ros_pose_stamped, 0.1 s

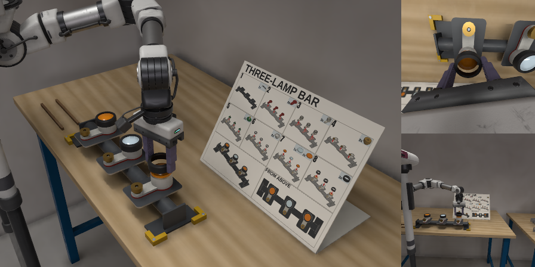R 412 -469 122, -1 0 -100, -25 97 1, 57. Base. Camera 15 -1166 711, 50 68 -54, 80 -60 -1
pose: {position: {x: 0.4124, y: -0.4690, z: 0.1222}, orientation: {x: 0.126, y: -0.992, z: -0.002, w: 0.004}}
gripper: {position: 0.0572}
base: {forward: 0.0000, left: 0.0000, turn_left: 0.000}

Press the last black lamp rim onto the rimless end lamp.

pose: {position: {x: 0.4123, y: -0.4689, z: 0.1174}, orientation: {x: 0.126, y: -0.992, z: -0.002, w: 0.004}}
gripper: {position: 0.0472}
base: {forward: -0.0002, left: -0.0002, turn_left: 0.000}
